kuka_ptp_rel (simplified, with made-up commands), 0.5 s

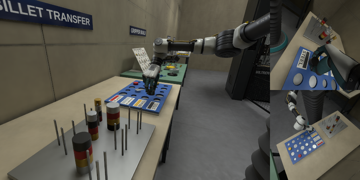R joints 7 65 72 100 -82 -80, 363 -545 88, 0 0 -100, 48 88 0, 30, tips 15 24 124, 24 67 125, 6 72 125, -10 43 56, -22 42 51. Torso joints 457. Base. Camera 406 158 339, 7 -94 -34, -100 -8 3

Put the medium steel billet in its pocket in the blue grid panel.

PTP_REL {A1 7.60, A2 -4.06, A3 -18.55, A4 -5.73, A5 -5.74, A6 -14.77}
GRIP(15.2)
